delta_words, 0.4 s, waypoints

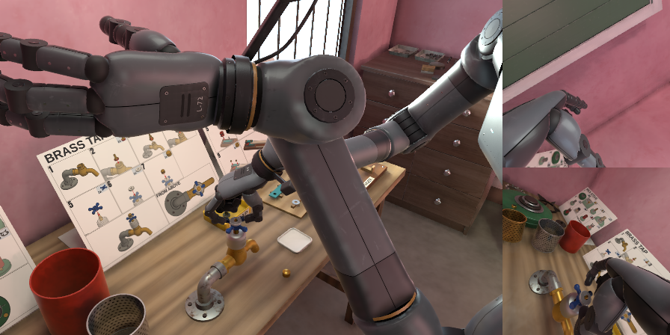R -31 556 640, -2 100 4, -100 -2 6, 22, tips 17 20 108, 26 72 109, 6 44 74, -13 41 66. L -158 96 331, -86 -17 49, 49 2 87, 96, tips 17 13 122, 29 -106 123, 6 -107 125, -18 -107 121. Base. Camera 721, 0 55 84, 100 0 0

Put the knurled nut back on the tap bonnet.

R right 17 up 29 near 1 tipnear 3 ccw 8 tipleft 3 open 1t500500501i500500500m500500500r500500500 L right 0 B500500500
